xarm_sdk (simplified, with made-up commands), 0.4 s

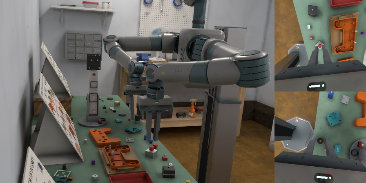R 345 65 34, -7 32 -95, 98 22 0, 39. L 319 452 77, 0 0 -100, 98 22 0, 18. Base. Camera 478 1505 503, -8 -97 -22, -100 7 6
right.set_servo_cartesian([345.1, 65.5, 33.9, 179.9, -18.9, 102.5])
right.set_gripper_position(259)
left.set_servo_cartesian([319.1, 451.9, 77.2, -179.9, 0.1, 102.5])
left.set_gripper_position(119)
base.move(0.0, 0.0, 0.0)

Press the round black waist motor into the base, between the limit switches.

right.set_servo_cartesian([345.0, 66.1, 34.2, 179.9, -18.9, 102.5])
right.set_gripper_position(0)
left.set_servo_cartesian([319.2, 451.9, 77.2, -179.9, 0.2, 102.5])
base.move(-0.1, 0.0, 0.0)
